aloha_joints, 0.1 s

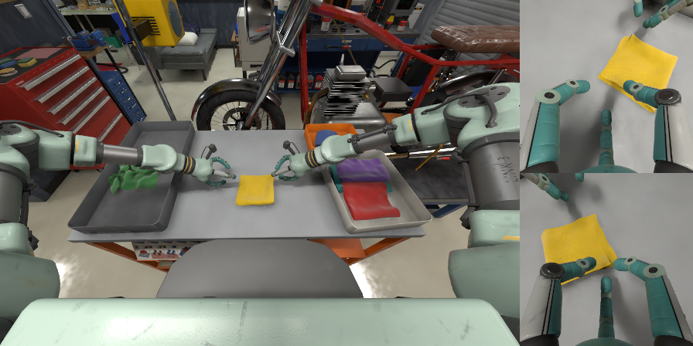R joints 98 33 -137 100 139 -7 77, 527 -73 940, 21 65 -73, 61 -67 -42, 29, tips 0 -26 145, 18 10 145, -18 10 145. L joints 92 46 -130 102 136 -10 74, 519 130 935, 27 -68 -68, -56 -69 47, 56, tips 0 37 147, 31 -18 147, -31 -18 147. Torso joints 457. Base. Head 0 52. Camera 102 0 1486, 61 0 -79, 0 -100 0
[1.599, 0.795, -2.261, 1.782, 2.379, -0.176, 1.293, 0.40, 0.000, 0.037, 0.147, 0.031, -0.018, 0.147, -0.031, -0.018, 0.147, 1.712, 0.570, -2.392, 1.751, 2.429, -0.125, 1.342, 0.20, 0.000, -0.026, 0.145, 0.018, 0.010, 0.145, -0.018, 0.010, 0.145, 0.457, 0.000, 0.000, 0.000, 0.000, 0.907]

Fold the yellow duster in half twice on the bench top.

[1.590, 0.795, -2.181, 1.733, 2.358, -0.395, 1.299, 0.40, 0.000, 0.037, 0.147, 0.031, -0.018, 0.146, -0.031, -0.018, 0.146, 1.722, 0.525, -2.328, 1.683, 2.337, -0.364, 1.441, 0.25, 0.000, -0.028, 0.147, 0.023, 0.013, 0.146, -0.023, 0.013, 0.147, 0.457, 0.000, 0.000, 0.000, -0.001, 0.907]
